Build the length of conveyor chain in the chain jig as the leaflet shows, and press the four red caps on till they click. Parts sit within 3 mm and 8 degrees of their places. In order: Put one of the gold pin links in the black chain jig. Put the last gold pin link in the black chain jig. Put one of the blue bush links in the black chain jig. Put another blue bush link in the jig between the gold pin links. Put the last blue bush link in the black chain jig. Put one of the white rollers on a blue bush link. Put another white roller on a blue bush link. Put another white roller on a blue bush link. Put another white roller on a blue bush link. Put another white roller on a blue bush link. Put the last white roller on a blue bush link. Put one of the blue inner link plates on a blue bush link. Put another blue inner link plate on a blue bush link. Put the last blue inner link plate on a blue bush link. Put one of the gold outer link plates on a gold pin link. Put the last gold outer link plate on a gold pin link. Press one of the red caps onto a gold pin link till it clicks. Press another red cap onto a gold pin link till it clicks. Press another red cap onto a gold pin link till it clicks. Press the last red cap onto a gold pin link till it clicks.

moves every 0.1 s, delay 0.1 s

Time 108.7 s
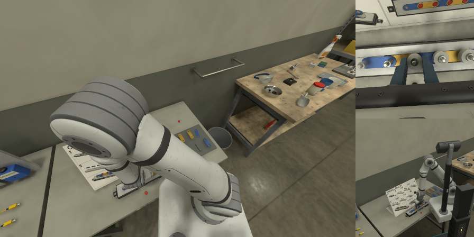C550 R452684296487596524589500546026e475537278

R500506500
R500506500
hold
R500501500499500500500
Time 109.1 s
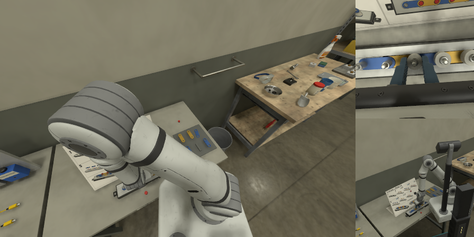C550 R452686296487596525589500546026e473538279

R500500500500500500500
hold
hold
hold
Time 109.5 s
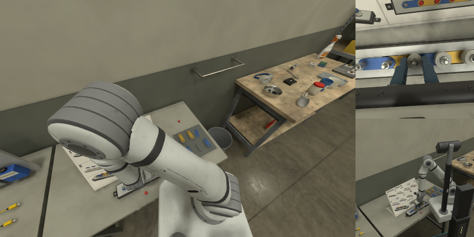C550 R452686296487596525589500546026e473538279

hold
hold
R500500500499500500511
hold
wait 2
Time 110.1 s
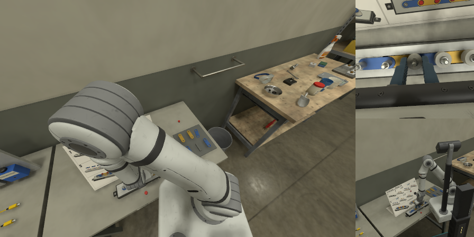C550 R452686295487596524589501546031e473538279

hold
hold
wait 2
R500492500
R500483500500500500509
